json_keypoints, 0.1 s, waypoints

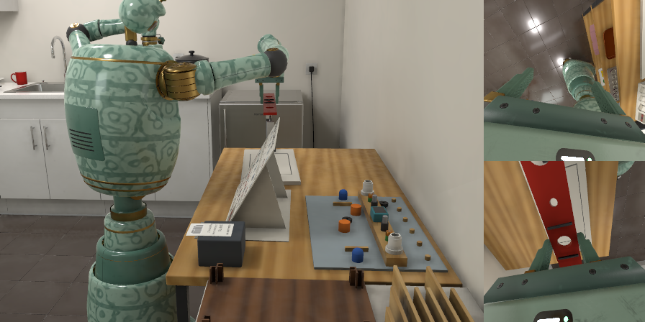R 569 -194 277, 0 1 -100, -61 80 0, 48. L 394 295 369, 0 0 -100, 0 -100 0, 110. Base. Camera -999 -1362 609, 73 62 -28, 64 -77 -2
{"right": {"points": [568.3, -194.8, 396.6, 589.3, -220.8, 276.5, 548.4, -167.1, 276.7]}, "left": {"points": [394.4, 295.7, 488.6, 394.4, 230.1, 368.9, 394.3, 360.1, 368.3]}, "base": [0.0, 0.0, 0.000]}

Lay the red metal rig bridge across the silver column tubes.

{"right": {"points": [567.6, -194.5, 390.4, 584.7, -217.2, 270.3, 549.9, -171.3, 270.5]}, "left": {"points": [393.6, 295.4, 489.2, 393.5, 230.5, 369.1, 393.4, 360.5, 369.2]}, "base": [-0.4, 0.3, 0.000]}
